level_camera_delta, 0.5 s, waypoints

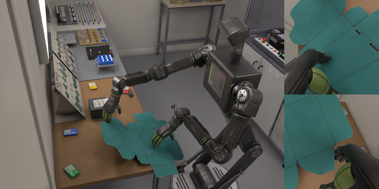R -117 1186 1353, 13 98 17, -60 22 -77, 77, tips 15 1 124, 20 93 125, 4 93 125, -12 93 122, -28 94 107. L 171 1257 1243, 6 100 2, 96 -6 28, 96, tips 15 12 123, 21 -106 124, 3 -103 125, -13 -107 122, -28 -104 102. Base. Camera 1278, 2 60 80, 100 -4 0

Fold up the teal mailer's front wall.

R545440519488469506504t500496500i503502500m500504500r500504500l500502499 L501506499500500497500t500499500i500500500m501494500 B500500500
